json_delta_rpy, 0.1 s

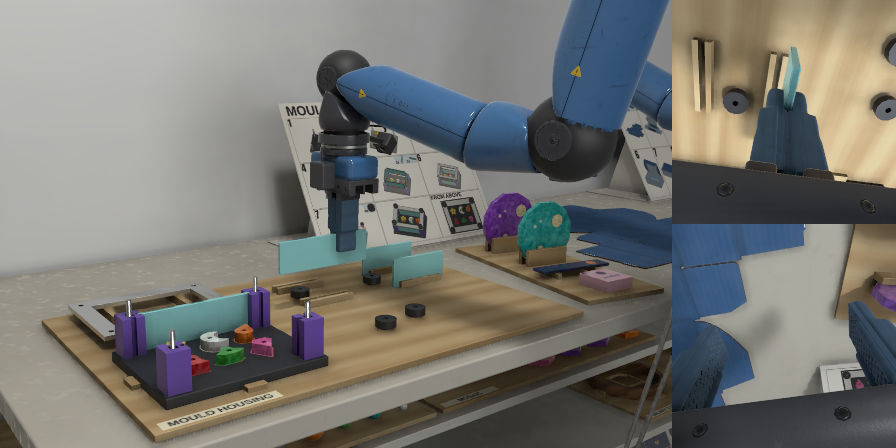R 486 -272 141, 0 0 -100, 0 100 0, 94. L 473 298 96, 0 0 -100, -100 7 0, 4. Base. Camera -318 960 345, 76 -62 -21, -63 -77 1

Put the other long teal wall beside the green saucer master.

{"left": {"position": {"x": -14.3, "y": 21.6, "z": 8.5}, "grip": 0.00}}
